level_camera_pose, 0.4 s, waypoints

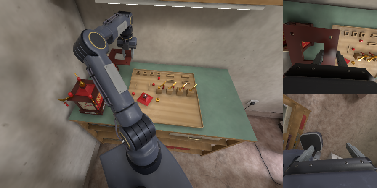R 545 375 -307, 0 100 0, 47 0 -88, 110. L -85 505 660, 0 100 -1, 99 0 -12, 42. Base. Head 62 55. Camera 723, 0 82 57, 100 0 0
R636594173500600500547500412110 L479626415500600499599500488042 B500500500 E500500

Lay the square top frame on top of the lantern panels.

L454627423499600499599501488032
